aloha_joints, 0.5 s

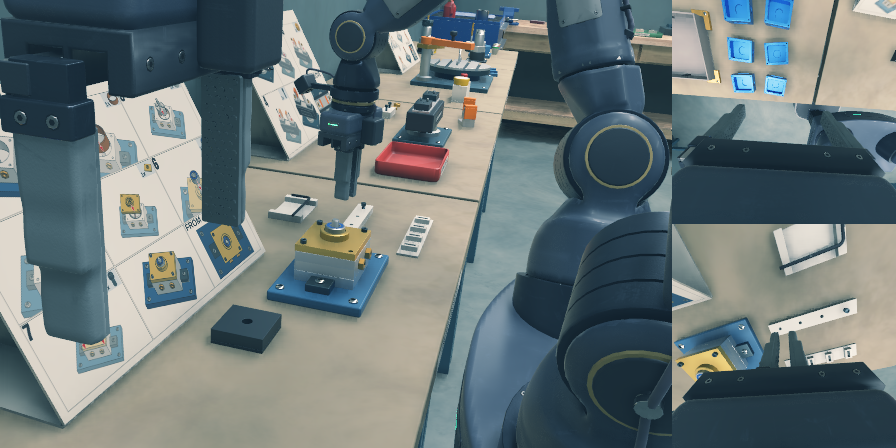R joints -3 18 -20 110 -16 49 7, 398 -320 77, 1 2 -100, -23 -97 -2, 13. L joints -9 -11 -19 97 -23 90 -11, 303 385 284, 0 0 -100, 0 -100 0, 110. Torso joints 530. Base. Camera 167 624 402, 23 -90 -36, -96 -27 7
[-0.152, -0.193, -0.340, 1.693, -0.408, 1.564, -0.195, 1.00, -0.046, 0.306, -0.341, 1.926, -0.282, 0.850, 0.130, 0.12, 0.530, 0.000, 0.000, 0.000]

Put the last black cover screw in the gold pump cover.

[-0.152, -0.193, -0.340, 1.694, -0.408, 1.563, -0.195, 1.00, 0.136, 0.321, -0.300, 1.864, -0.291, 0.850, -0.377, 0.15, 0.530, 0.000, 0.000, 0.000]
